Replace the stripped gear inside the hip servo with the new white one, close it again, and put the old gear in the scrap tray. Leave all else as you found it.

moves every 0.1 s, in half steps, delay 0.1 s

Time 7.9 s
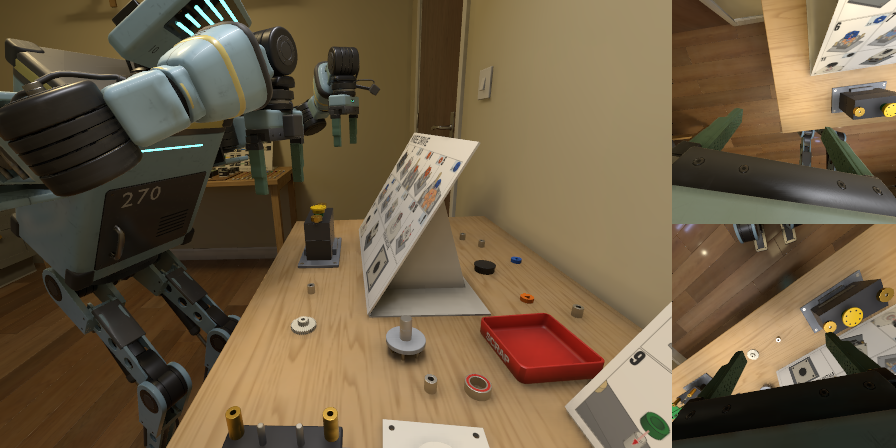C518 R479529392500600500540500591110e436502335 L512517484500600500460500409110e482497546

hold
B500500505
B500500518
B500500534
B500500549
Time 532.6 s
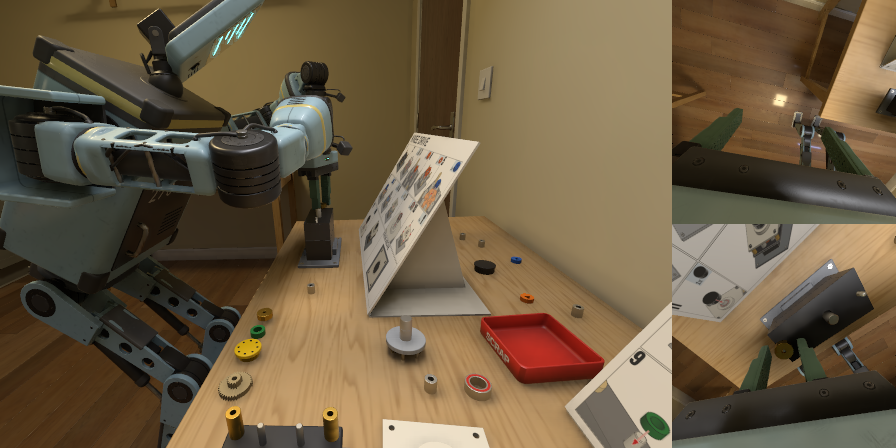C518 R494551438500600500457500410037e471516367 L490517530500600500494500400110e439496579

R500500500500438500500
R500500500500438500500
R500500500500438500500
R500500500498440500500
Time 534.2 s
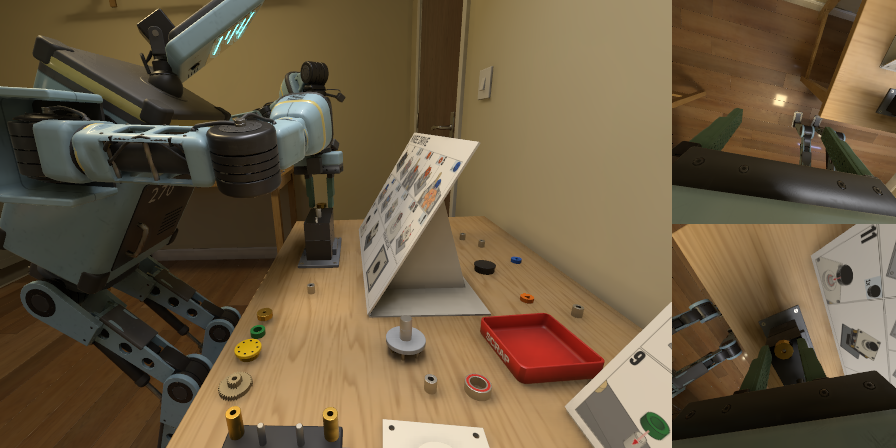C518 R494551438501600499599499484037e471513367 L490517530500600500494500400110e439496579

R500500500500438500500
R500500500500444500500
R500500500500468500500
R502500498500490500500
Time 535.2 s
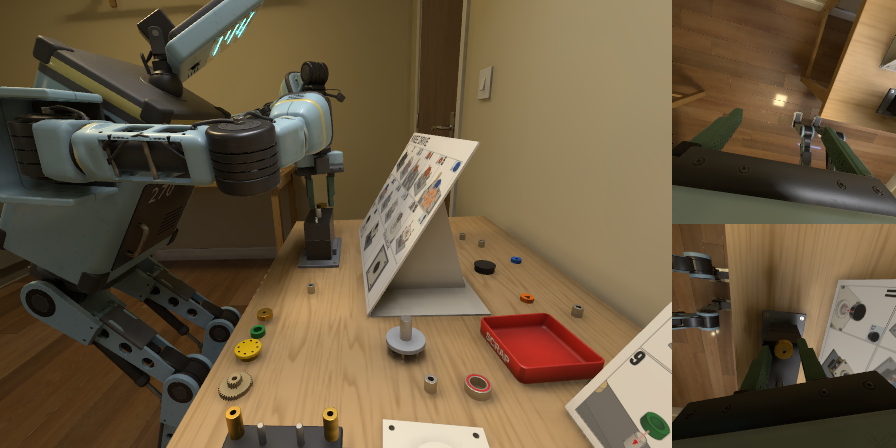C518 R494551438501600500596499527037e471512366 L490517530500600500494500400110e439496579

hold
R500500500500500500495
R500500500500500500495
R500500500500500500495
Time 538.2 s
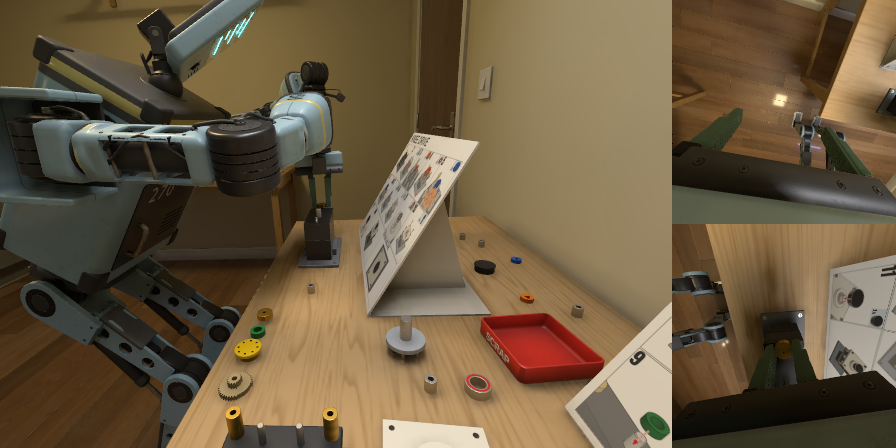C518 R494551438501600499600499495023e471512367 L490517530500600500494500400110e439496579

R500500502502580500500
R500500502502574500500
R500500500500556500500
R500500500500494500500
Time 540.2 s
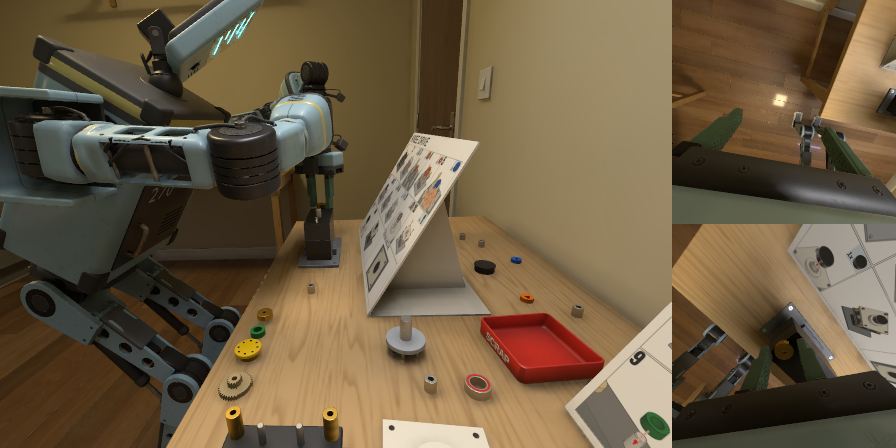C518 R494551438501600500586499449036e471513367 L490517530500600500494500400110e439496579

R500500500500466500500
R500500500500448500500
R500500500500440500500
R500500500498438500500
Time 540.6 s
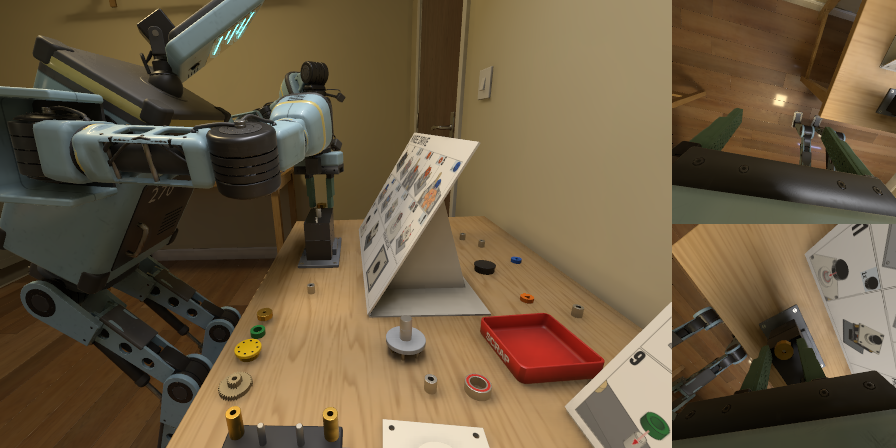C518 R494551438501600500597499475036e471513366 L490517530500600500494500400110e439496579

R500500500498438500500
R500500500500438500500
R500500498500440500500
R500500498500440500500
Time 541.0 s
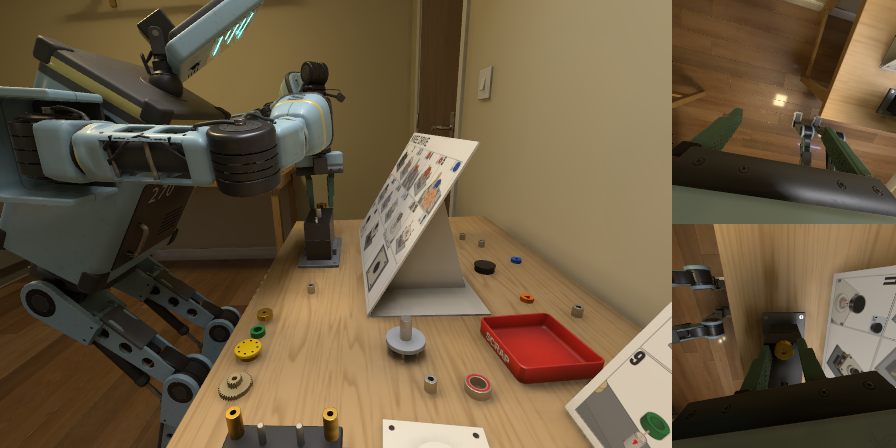C518 R494551438501600500598499522036e471512366 L490517530500600500494500400110e439496579

R500498500500448500500
R502498500500472500500
hold
R500502500
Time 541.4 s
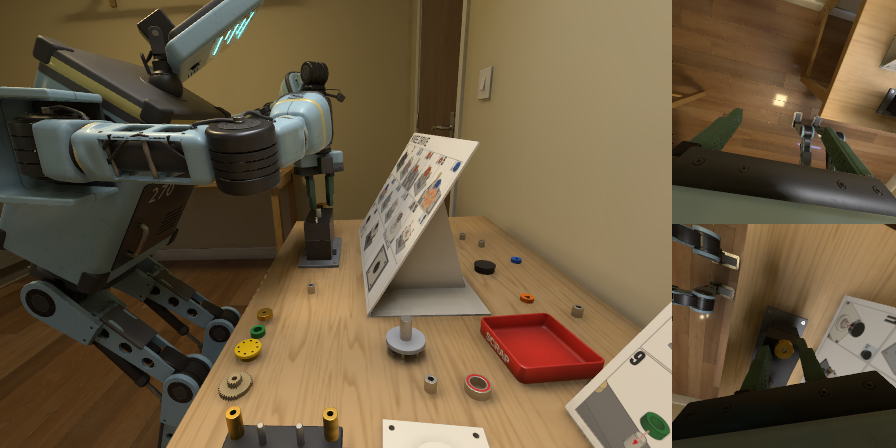C518 R494551438501600500587499549036e471512366 L490517530500600500494500400110e439496579

R500502500500500500500
R500500500
hold
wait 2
R500500500500500500495
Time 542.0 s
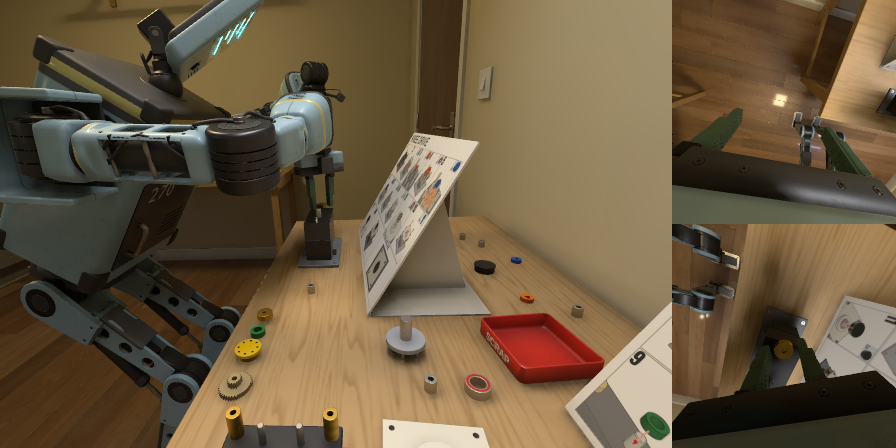C518 R494551438501600500587499549036e471512366 L490517530500600500494500400110e439496579

hold
R498500500500500500495
hold
R500500500500500500495
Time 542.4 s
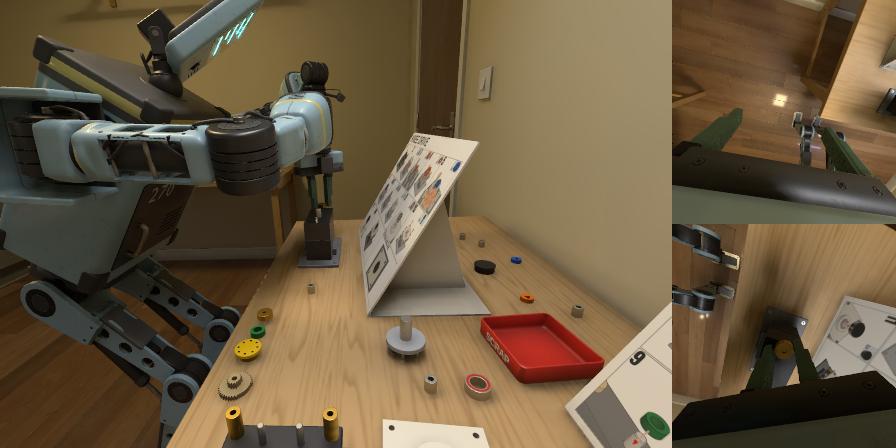C518 R494551438501600500587499549027e471512366 L490517530500600500494500400110e439496579

hold
R500500500500500500495
hold
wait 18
R500500500500504500500
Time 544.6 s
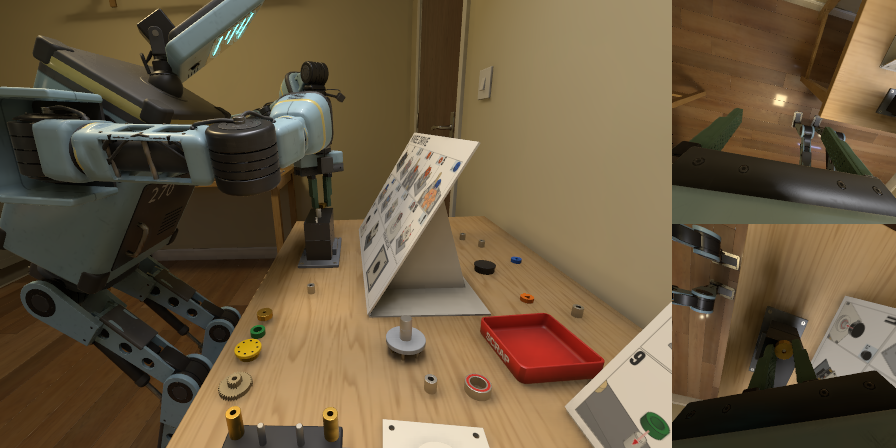C518 R494551438501600500587499549023e471512366 L490517530500600500494500400110e439496579

R500500500500512500500
R500500500500520500500
R500500500500520500500
R500500500500516500500
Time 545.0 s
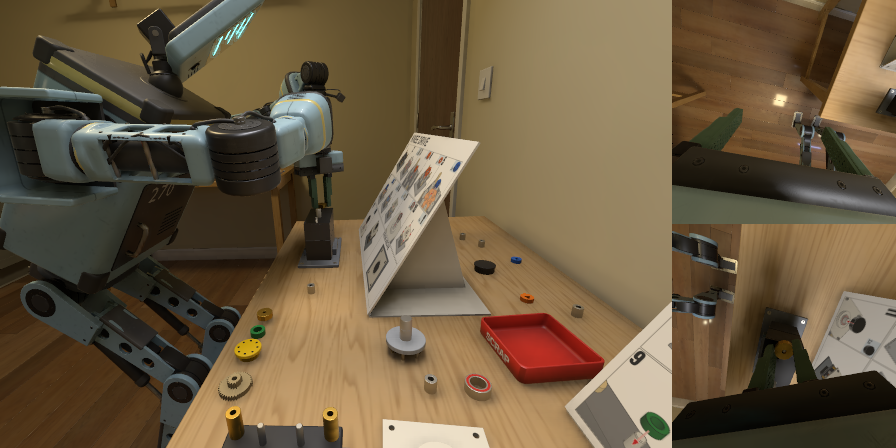C518 R494551438501600500591499541024e471512366 L490517530500600500494500400110e439496579

R500500500500510500500
R500500500500508500500
R500500500500508500500
R500500500500508500500
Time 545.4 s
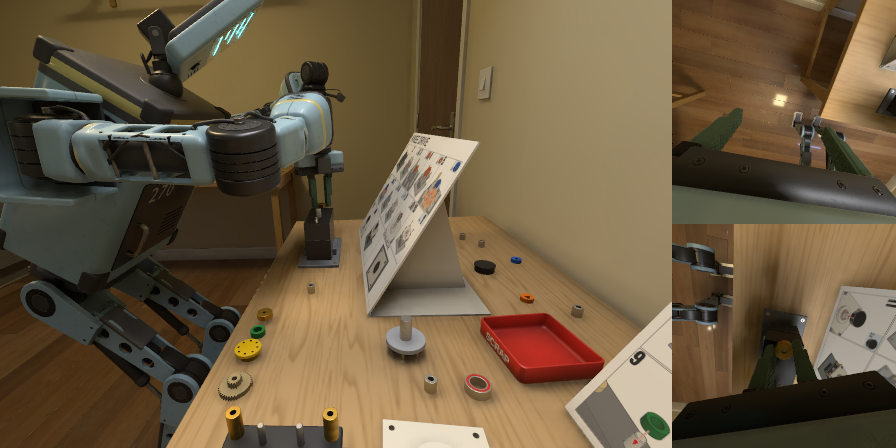C518 R494551438501600500594499535024e471512366 L490517530500600500494500400110e439496579

R500500500500508500500
R500500500500510500500
R500500500500510500500
R500500500500496500500
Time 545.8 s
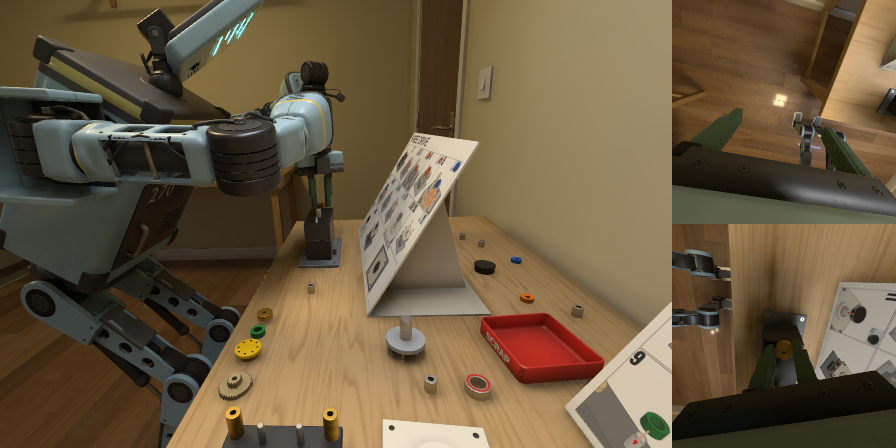C518 R494551438501600500596499529024e471512366 L490517530500600500494500400110e439496579

hold
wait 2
R500500500500500500500
R500500500500500500515
R500500500500500500513
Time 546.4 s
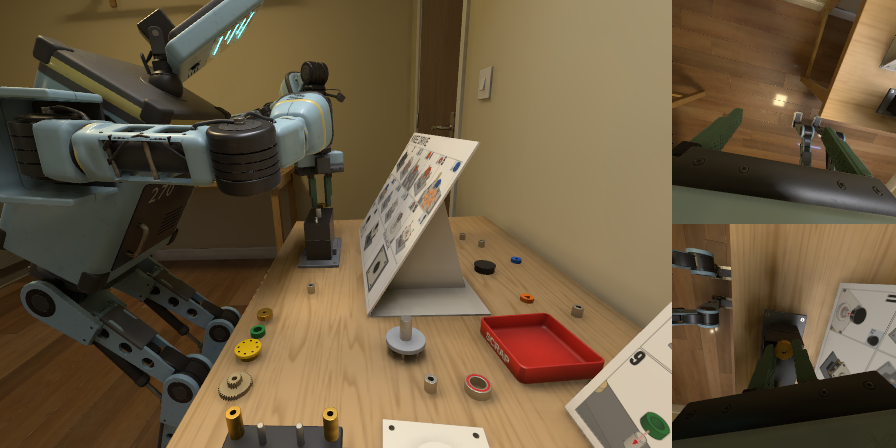C518 R494551438501600500595499531024e471512366 L490517530500600500494500400110e439496579

hold
hold
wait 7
R500500500500492500500
R500500500500470500500
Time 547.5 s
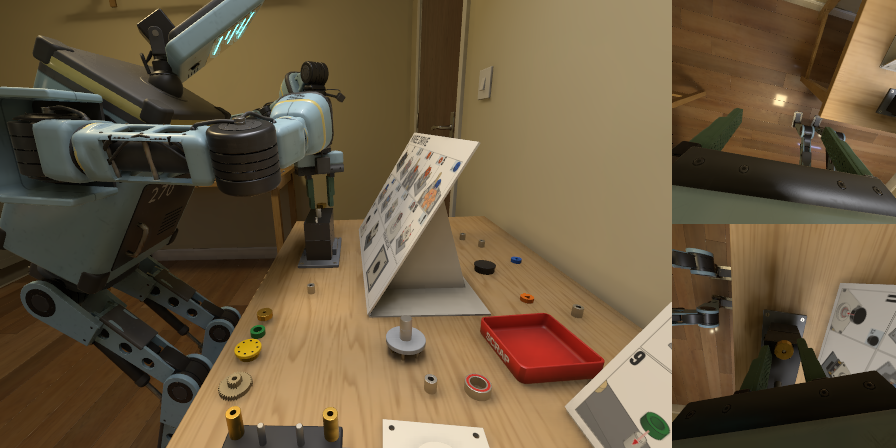C518 R494551438501600500595499532037e471512366 L490517530500600500494500400110e439496579

R500500500500454500500
R500500500500448500500
R500500500498446500500
R500500500498446500500
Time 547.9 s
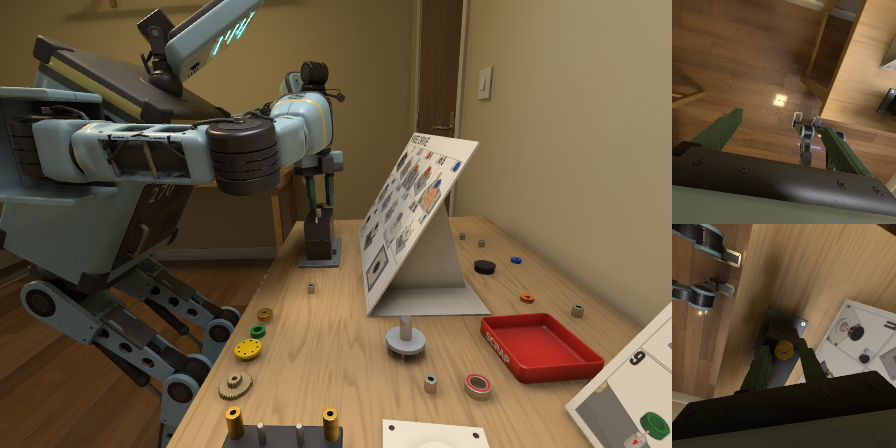C518 R494551438501600500582499557037e471512366 L490517530500600500494500400110e439496579

R500500500500446500500
R500500498500446500500
R500500498500446500500
R500500500500446500500
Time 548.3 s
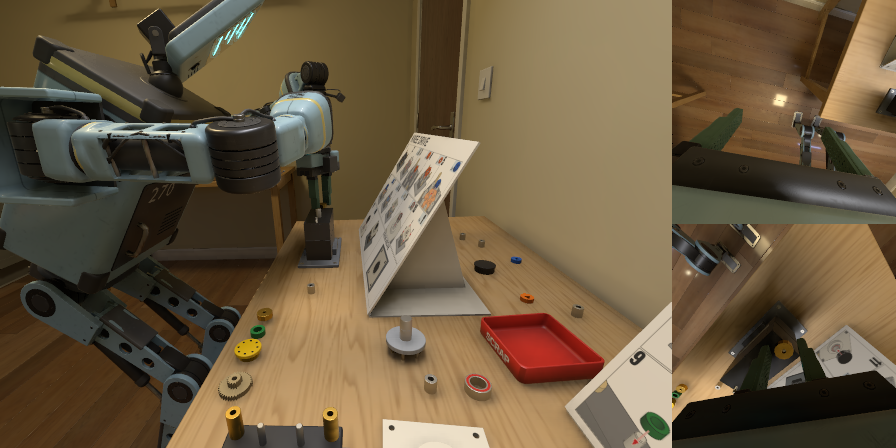C518 R494551438501600500552500585037e471511366 L490517530500600500494500400110e439496579

R500500500498446500500
R500500500498448500500
R500500502500456500500
R500500500500476500500
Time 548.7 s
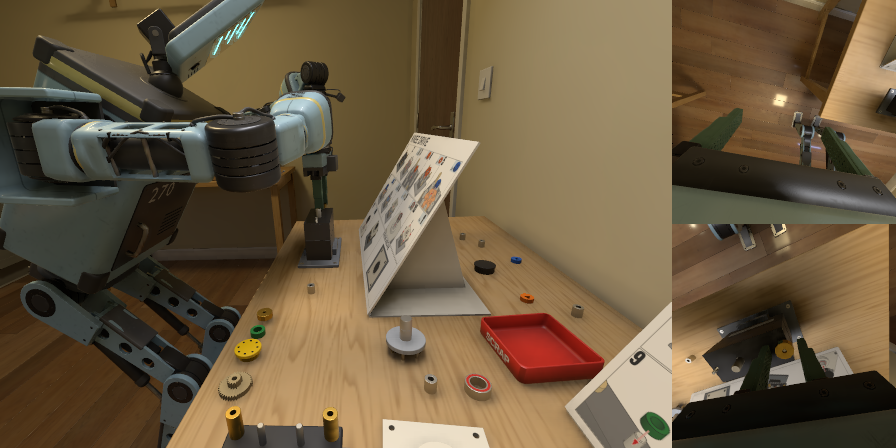C518 R494551438501600499510501600037e471510366 L490517530500600500494500400110e439496579

R500500500
hold
hold
hold
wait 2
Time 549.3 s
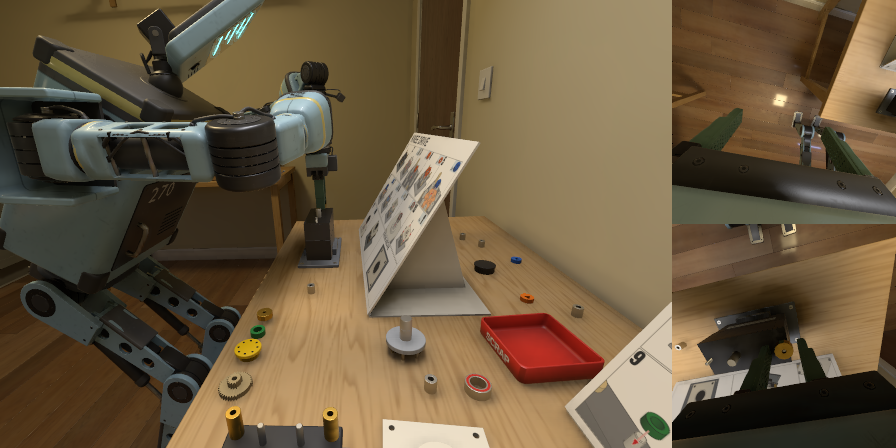C518 R494551438501600499504501600037e471510366 L490517530500600500494500400110e439496579

R500500500500500500463
hold
hold
hold
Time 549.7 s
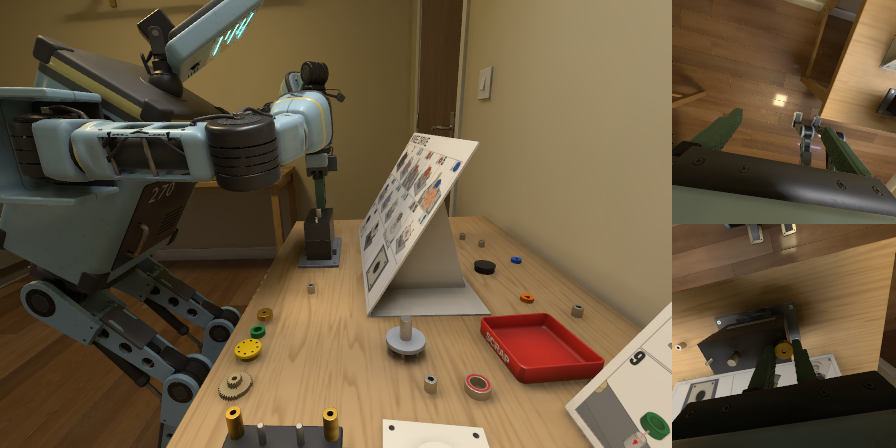C518 R494551438501600499504501600023e471510366 L490517530500600500494500400110e439496579

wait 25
R500500500500504500500
R500500500500512500500
R500500500500520500500
R500500500500520500500
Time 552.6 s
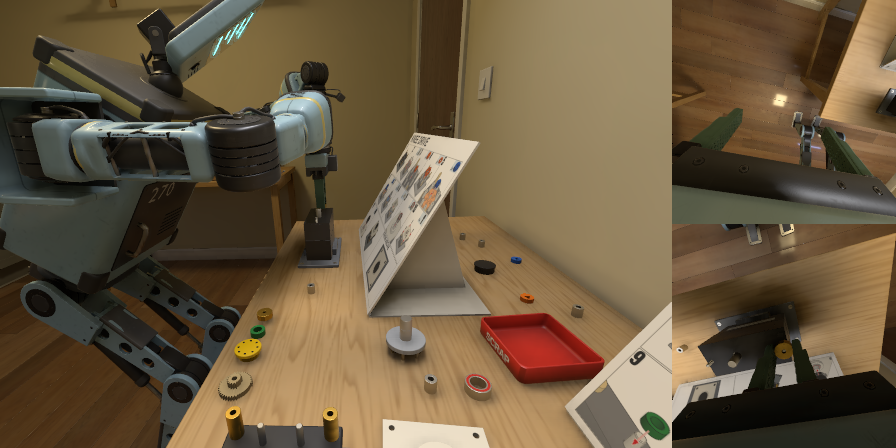C518 R494551438501600499508501600023e471510366 L490517530500600500494500400110e439496579

R500500500500494500500
R500500500500486500500
hold
hold
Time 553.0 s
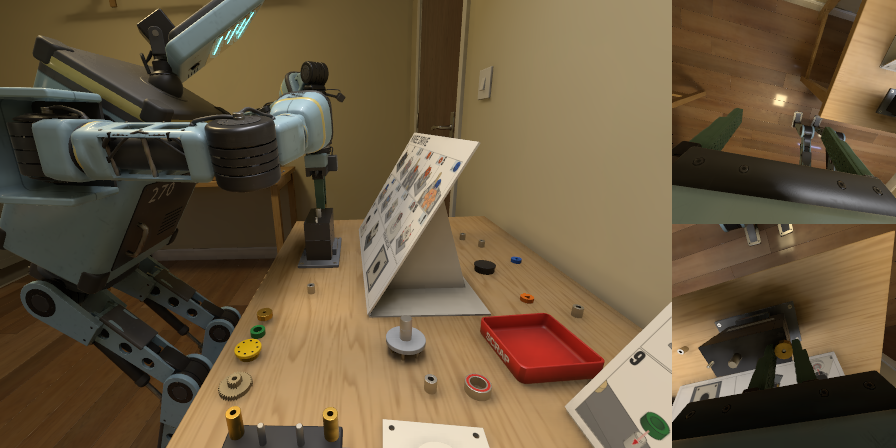C518 R494551438501600499508500600023e471510366 L490517530500600500494500400110e439496579

hold
R500500500500498500515
R500500500500498500513
hold
hold
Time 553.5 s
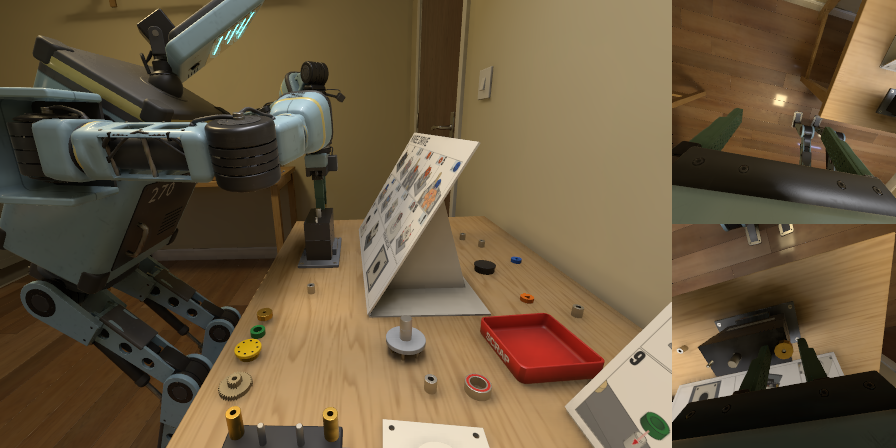C518 R494551438501600499507500600036e471510366 L490517530500600500494500400110e439496579

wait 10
R498492500
R498482500e500476500
R498476500e500466498
R500474500500502500500e500468498
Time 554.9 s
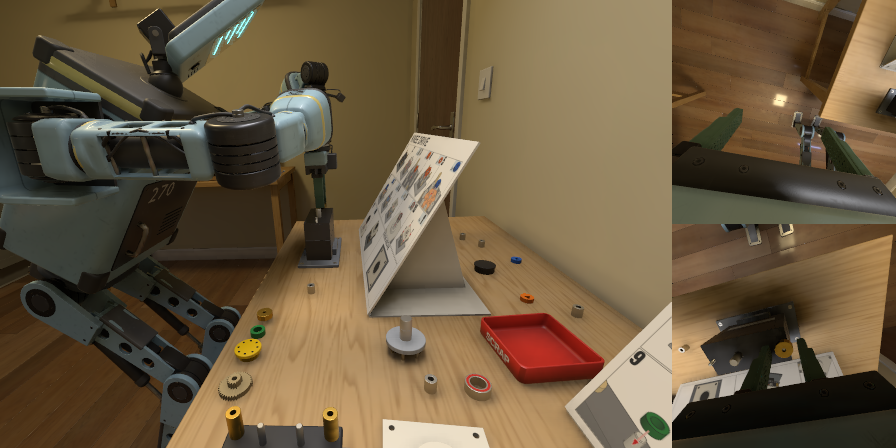C518 R494549438501600499507500600036e471508366 L490517530500600500494500400110e439495579

R499472496500506500500e500474498
R500468490500510500500e499466494
R497474476500516500500e494462479
R493486463500522500500e489476463
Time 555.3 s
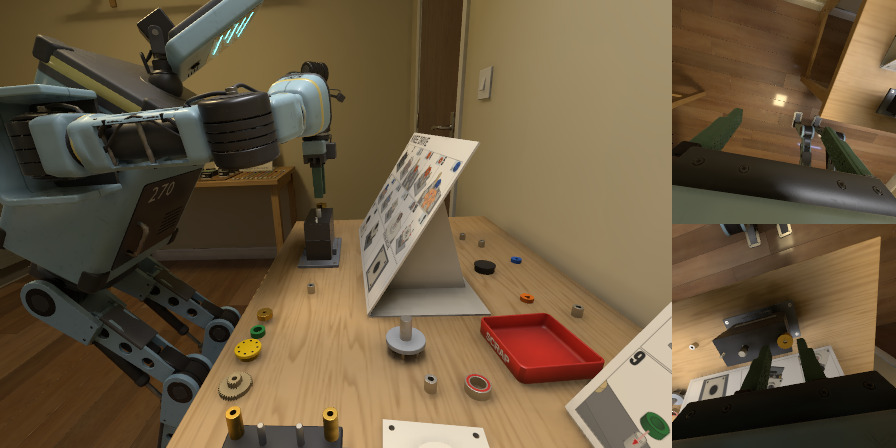C518 R494543437502600499511500599036e471501365 L490517530500600500494500400110e439496579

R491494453500524500500
R490502449500526502500
R490502447500528502500
R490500447500530500500
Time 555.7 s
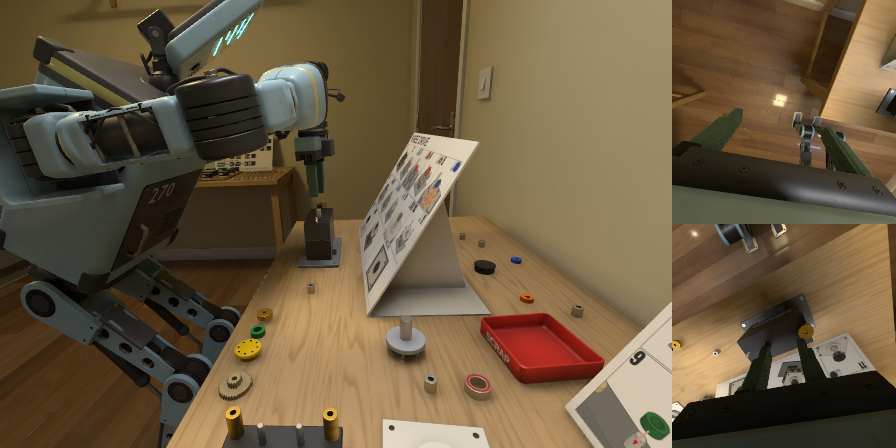C518 R492541428501600499528500596036e468499356 L489517530500600500494500400110e440496579

R489500443500530500500
R486500439500532500500
R486502436500534500500
R484502436500534500500
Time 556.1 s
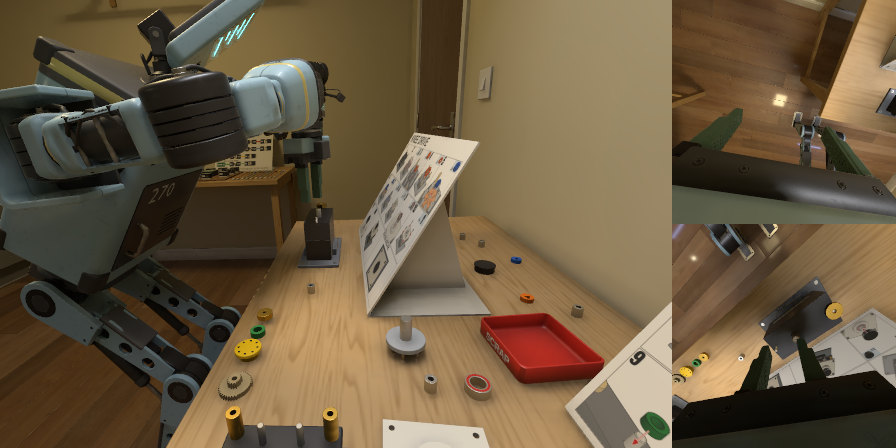C518 R490541415501600499550500587036e464499344 L490517530500600500494500400110e440496579

R484502436500534502500
R484502436500534502500
R483504434500534500500e457498447
R483508434500534500500e453498446
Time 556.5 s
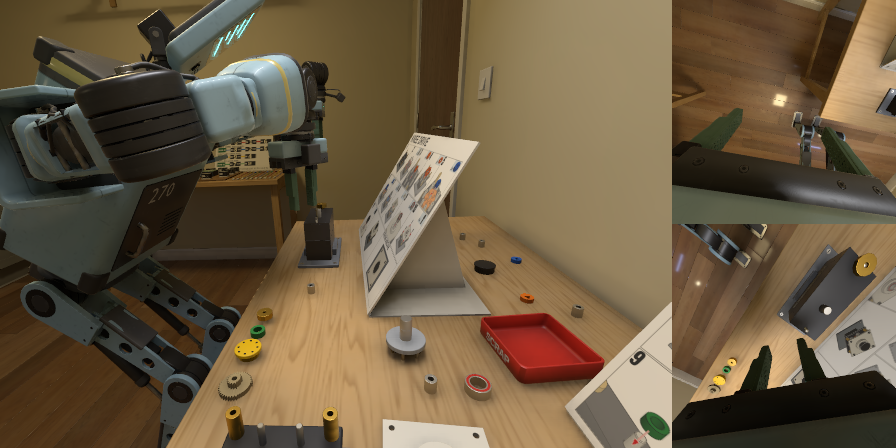C518 R486542401501600500571500571036e456501332 L490517530500600500494500400110e440496579

R481510434500536500500
R479512435500536502500
R478514437500534500500
R476518439500534500500
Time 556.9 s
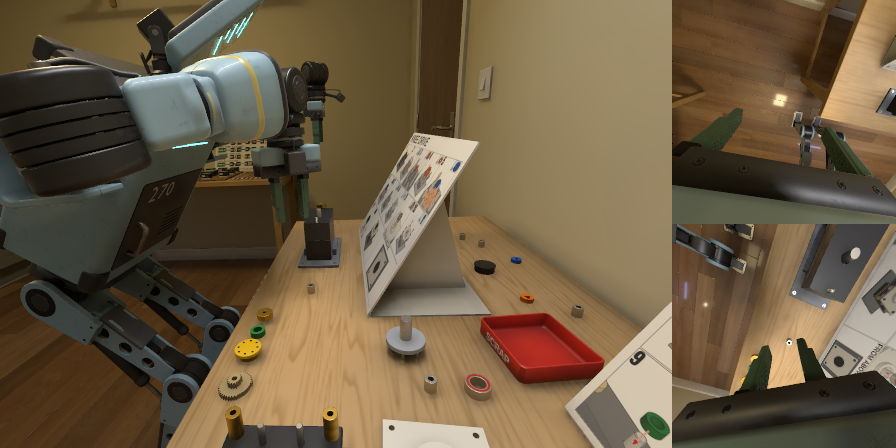C518 R482544387500600500587500549036e445501320 L490517530500600500494500400110e439496579

R478520439500534500500
R481520441500534500500
R481520443500534502500
R479522445500532502500
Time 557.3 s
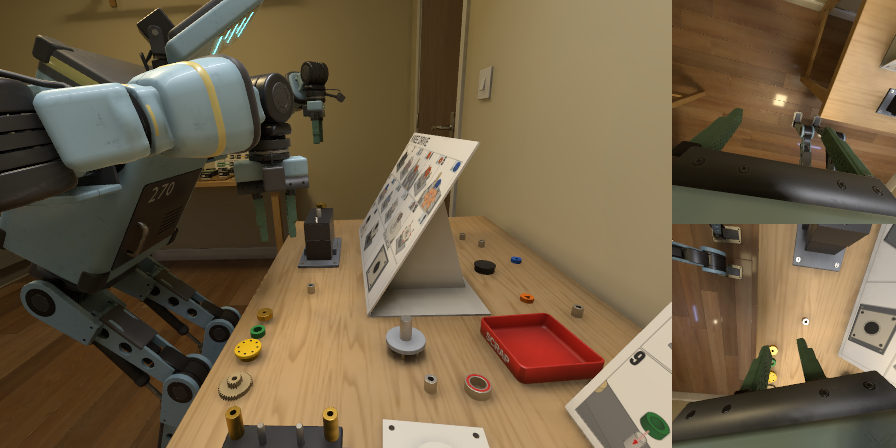C518 R478548374501600500597499526036e434504311 L490517530500600500494500400110e439496579

R482526448500530500500
R484530456500528500500
R487538466500524500500
R491544475498518500500
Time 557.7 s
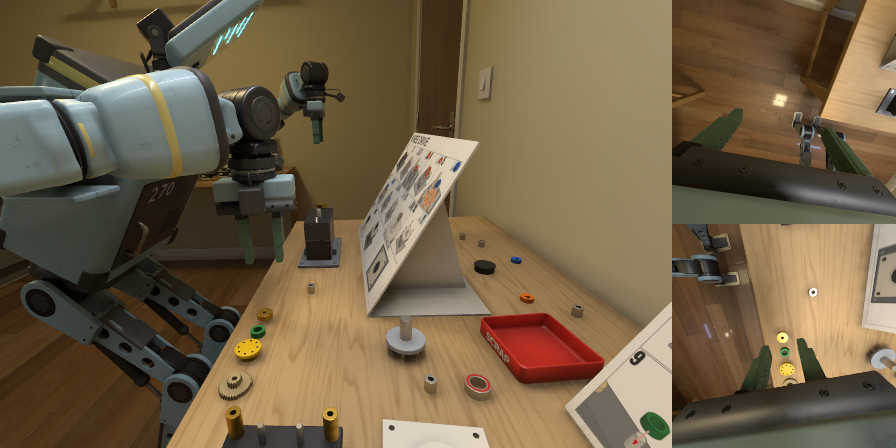C518 R474554363500600500600500502036e422506305 L489517530500600500494500400110e439495579

R495544485
R497542494500502500500
R500542498
R500540500
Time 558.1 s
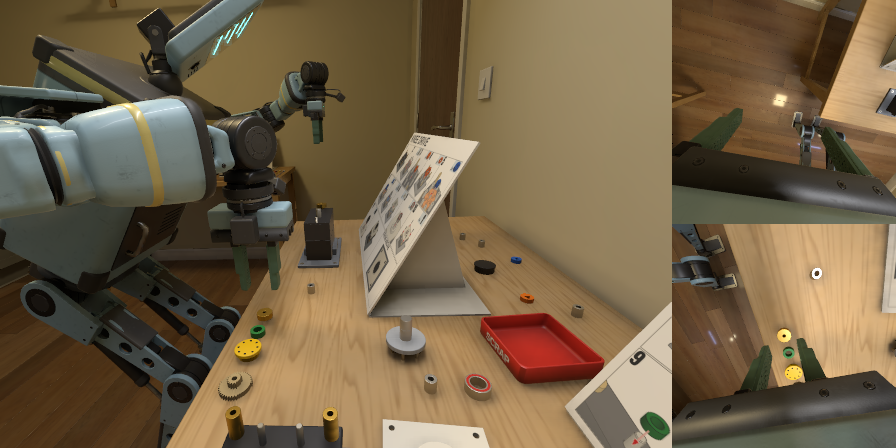C518 R473563359500600500600500494036e419509304 L490517530500600500494500400110e439495579

R502534500
R500528502
R500524502
R500518500
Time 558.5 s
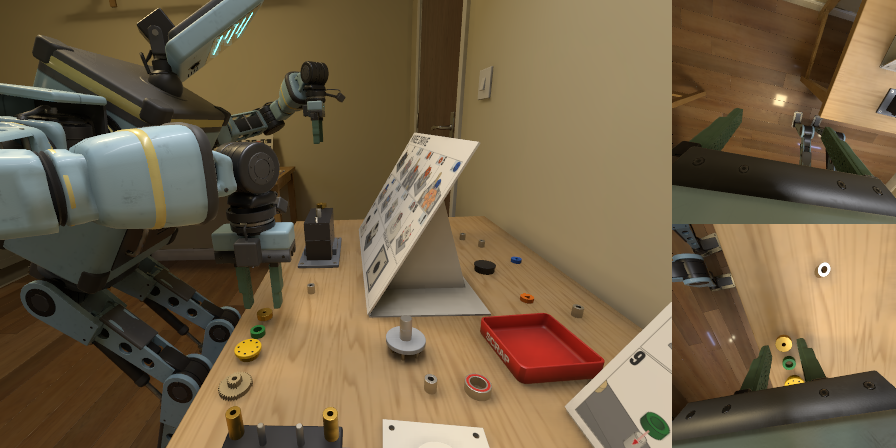C518 R473571359500600500600500494036e419512304 L490517530500600500494500400110e439495579

R500510500
hold
hold
R500500500
hold
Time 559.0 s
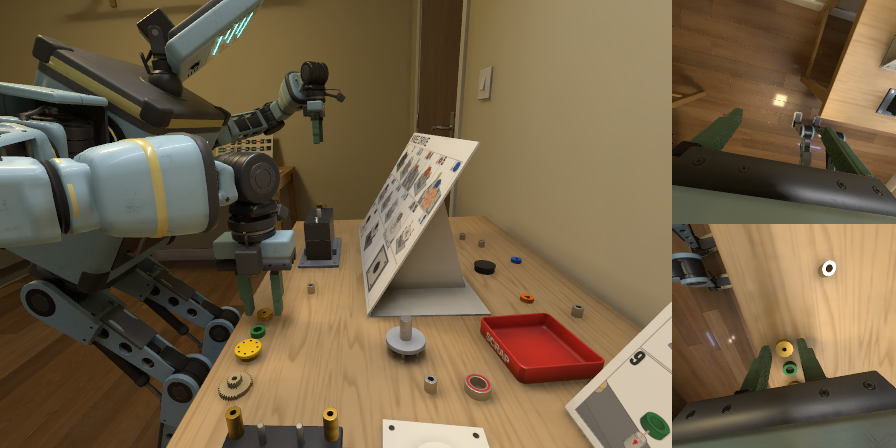C518 R473573359500600500600500494036e419512304 L490517530500600500494500400110e439495579

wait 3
R500502500
R500504500
R500506498
R502508498
hold
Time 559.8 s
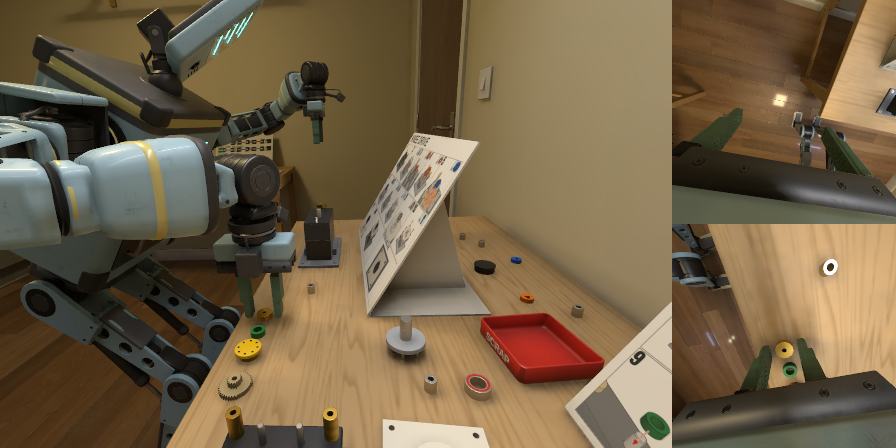C518 R473574359500600500600500494036e419513304 L490517530500600500494500400110e439495579

hold
hold
R500500500500500500494
hold
R500500500500500500494
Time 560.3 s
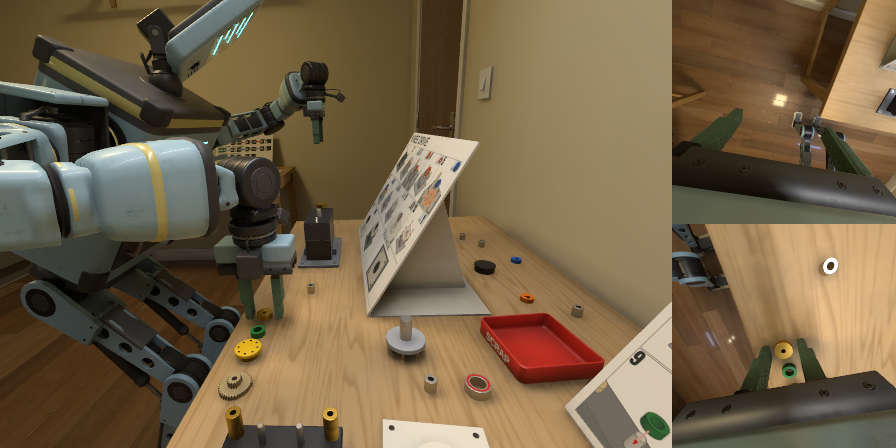C518 R473575359500600500600500494032e419513304 L490517530500600500494500400110e439495579

hold
R500500500500500500494
hold
R500500500500500500494
